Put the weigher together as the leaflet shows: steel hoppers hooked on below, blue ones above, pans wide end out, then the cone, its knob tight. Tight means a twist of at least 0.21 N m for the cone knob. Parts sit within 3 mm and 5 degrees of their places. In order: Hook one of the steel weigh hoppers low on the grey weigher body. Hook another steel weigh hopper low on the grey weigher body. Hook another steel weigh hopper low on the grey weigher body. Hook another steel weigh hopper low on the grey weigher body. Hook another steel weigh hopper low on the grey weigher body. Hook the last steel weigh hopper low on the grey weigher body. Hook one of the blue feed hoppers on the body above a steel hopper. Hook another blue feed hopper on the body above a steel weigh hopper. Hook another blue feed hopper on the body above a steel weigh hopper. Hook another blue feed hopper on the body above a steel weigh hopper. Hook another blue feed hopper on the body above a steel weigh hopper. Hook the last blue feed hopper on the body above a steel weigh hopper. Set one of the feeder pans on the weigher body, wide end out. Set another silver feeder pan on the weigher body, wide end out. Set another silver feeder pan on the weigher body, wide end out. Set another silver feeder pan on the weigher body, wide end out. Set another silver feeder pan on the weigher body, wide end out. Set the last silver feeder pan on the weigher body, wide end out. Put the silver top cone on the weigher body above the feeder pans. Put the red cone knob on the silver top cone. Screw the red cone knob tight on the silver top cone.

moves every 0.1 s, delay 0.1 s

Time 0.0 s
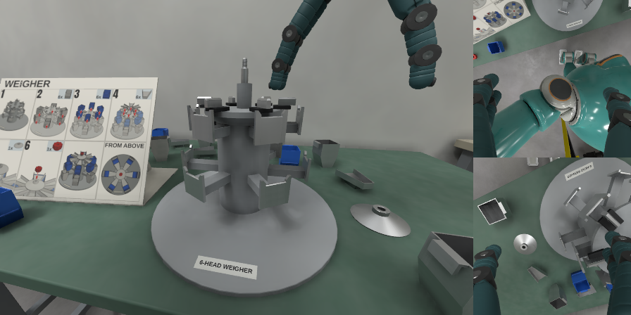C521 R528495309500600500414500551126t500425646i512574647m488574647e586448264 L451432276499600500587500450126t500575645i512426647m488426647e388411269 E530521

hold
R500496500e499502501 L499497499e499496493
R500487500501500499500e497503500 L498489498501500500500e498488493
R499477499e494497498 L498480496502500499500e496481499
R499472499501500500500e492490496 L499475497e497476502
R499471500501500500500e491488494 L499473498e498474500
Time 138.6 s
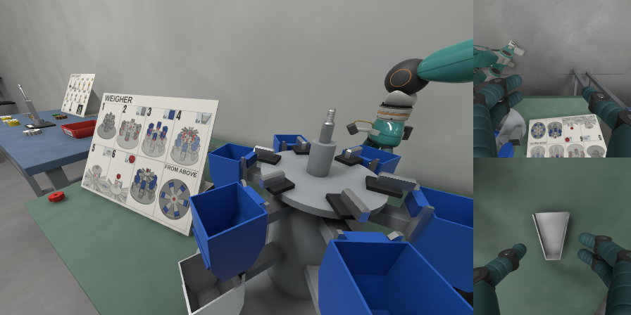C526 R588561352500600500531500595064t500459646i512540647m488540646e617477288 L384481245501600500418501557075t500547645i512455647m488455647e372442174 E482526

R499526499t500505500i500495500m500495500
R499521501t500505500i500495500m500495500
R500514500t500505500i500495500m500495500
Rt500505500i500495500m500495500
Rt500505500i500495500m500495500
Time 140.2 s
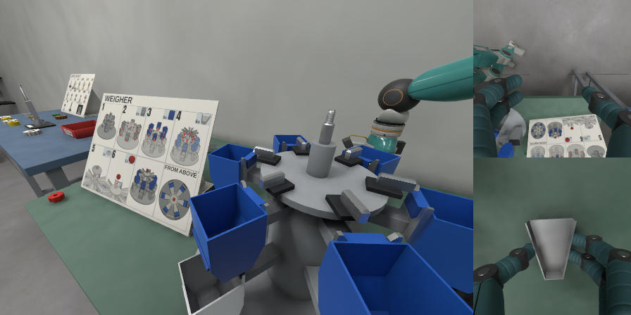C526 R588565352501600501531499595038t500473645i512529646m488525646e616479288 L384481245501600500418501557075t500547645i512455647m488455647e372442174 E482526

R491460497500498500500
R485457495500496500500
R478454494499494500500
R470455491499492500500
R463455489500490500500
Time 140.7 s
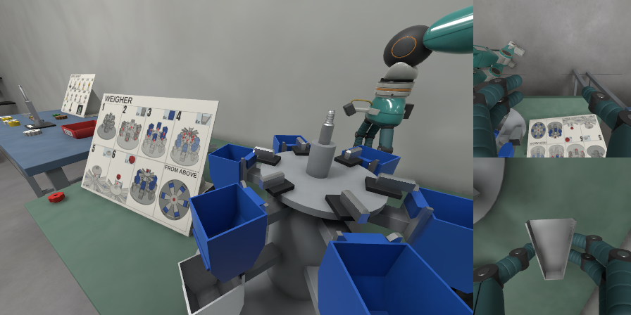C526 R577541349501600501522499598037t500473645i512529646m488525646e617469287 L384481245501600500418501557075t500547645i512455647m488455647e372442174 E482526

R457459486500490500500e492486508
R453462484499489500500e487488512
R451466483499488500500
R449467482500488500500
R449472479499488500500
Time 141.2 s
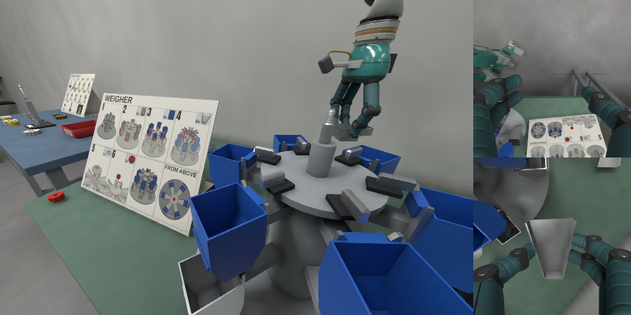C526 R552521340501600501500499600037t500473645i512529646m488525646e610463294 L384481245501600500418501557075t500547645i512455647m488455647e372442174 E482526

R448473477499487500500
R448476474500487500500
R449480472500488500500
R450484469500488501500e467495517
R452487468500489501500e466495516
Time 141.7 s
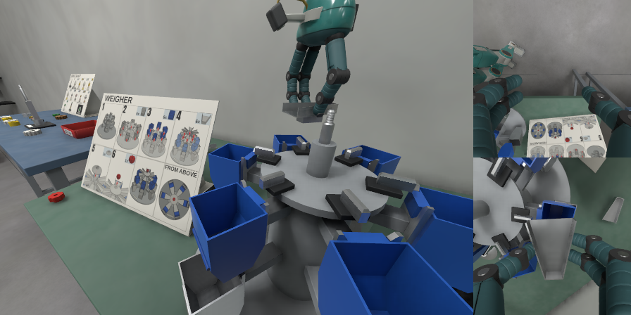C526 R523509325500600501477499597037t500473645i512529646m488525646e594462304 L384481245501600500418501557075t500547645i512455647m488455647e372442174 E482526

R456490467500490500500e465497514
R461492467499491500500e466498512
R467492466499492500500
R476496465500493500500
R487497464500494501500
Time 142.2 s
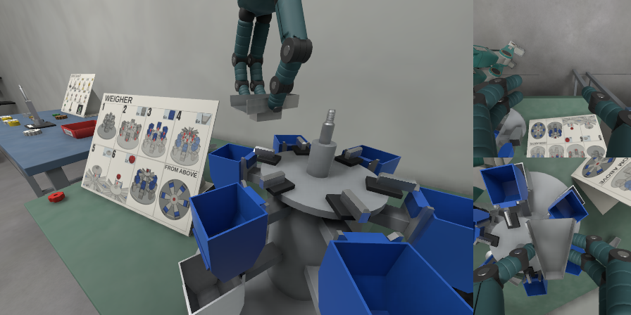C526 R504505307501600501461499592037t500473645i512529646m488525646e577460310 L384481245501600500418501557075t500547645i512455647m488455647e372442174 E482526

R498500465500495501500
R506505469499495500500
R509510474499496500500
R508515482
R505517489500499500500
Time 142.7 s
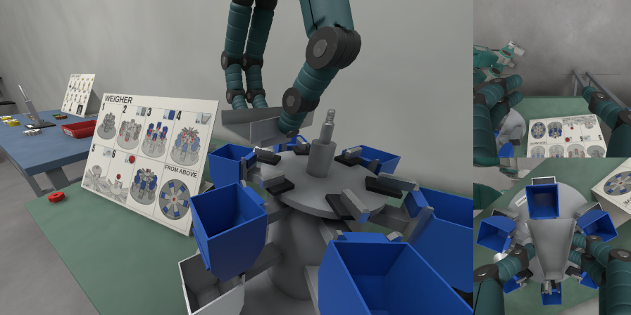C526 R505509291500600501454499589037t500473645i512529646m488525646e576462310 L384481245501600500418501557075t500547645i512455647m488455647e372442174 E482526

R502511495
hold
hold
R499502500499499500500
R498505500499499501500
R499506500
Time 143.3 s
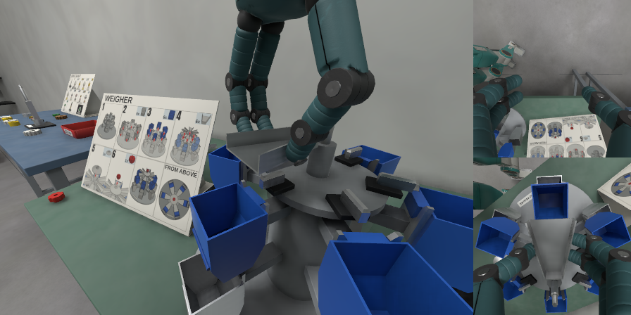C526 R506513290500600501453499588037t500473645i512529646m488525646e577465310 L384481245501600500418501557075t500547645i512455647m488455647e372442174 E482526

R500506500
R500506500
R500507500
R500508500
R500508500
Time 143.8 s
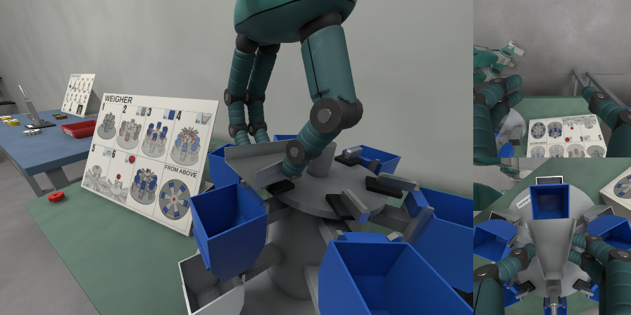C526 R506517290499600500453499588037t500473645i512529646m488525646e577467310 L384481245501600500418501557075t500547645i512455647m488455647e372442174 E482526

R500505500
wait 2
Rt500509498i500492499m500494499
Rt500499500i500499500m500499500
R500500500t500498500i500501500m500501500
Rt500498500i500503500m500503500
Rt500497500i500504500m500504500
Rt500492500i500508500m500509500
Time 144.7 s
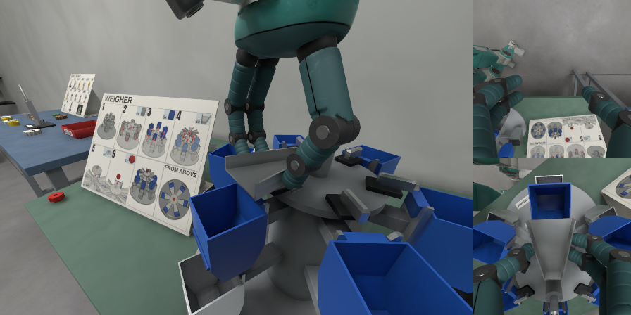C526 R506518290499600500453499588043t500470646i512532646m488527646e577468310 L384481245501600500418501557075t500547645i512455647m488455647e372442174 E482526

Rt500491500m500510500
R500499500i500504500
R500488500t500497500
R501476501
R506468502
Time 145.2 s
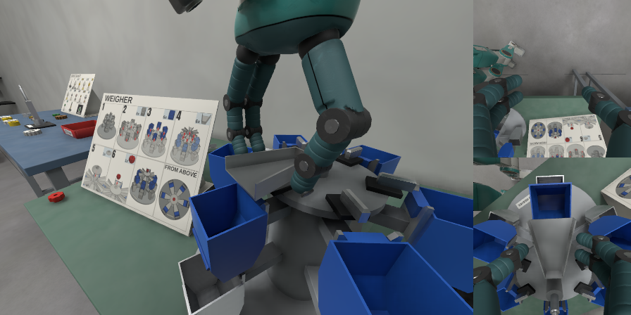C526 R506515290499600501453499588059t500461646i512538646m488537646e577465310 L384481245501600500418501557075t500547645i512455647m488455647e372442174 E482526

R513466504500501500500
R524468508500504500500
R535472512500507499500
R543477514499514499500
R550480515499520500500
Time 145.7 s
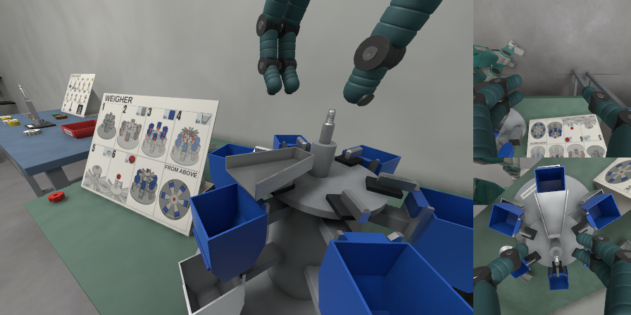C526 R518498294499600501460499592060t500461646i512538646m488538646e593455303 L384481245501600500418501557075t500547645i512455647m488455647e372442174 E482526

R554482516500524500500
R555483515500526499500
R555485513500527499500
R553487510500526499500
R550489509499522499500
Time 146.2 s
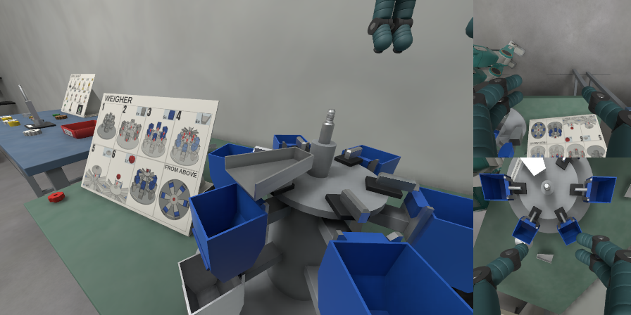C526 R548489301499600501506500600060t500461646i512538646m488538646e620447280 L384481245501600500418501557075t500547645i512455647m488455647e372442174 E482526

R547490509499519499500
R543491508500514499500
R540491508500509499500
R537491508
R533493507500501500500
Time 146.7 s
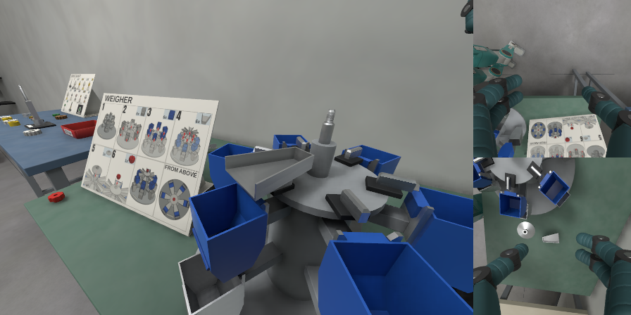C526 R572483306500600500534500594060t500461646i512538646m488538646e629441259 L384481245501600500418501557075t500547645i512455647m488455647e372442174 E482526

R521496504
hold
hold
hold
hold
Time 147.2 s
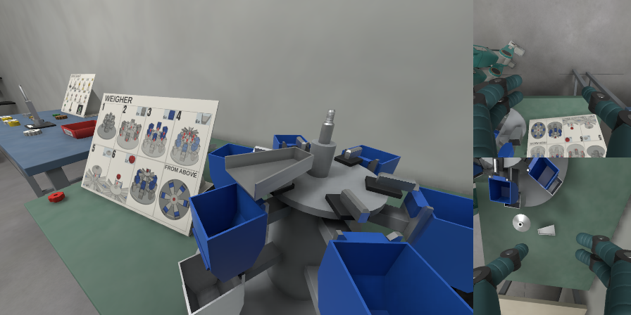C526 R579482307500600500534500594060t500461646i512538646m488538646e630439255 L384481245501600500418501557075t500547645i512455647m488455647e372442174 E482526

hold
B500501499
B500503494
B501505487
B502508480
B502512473
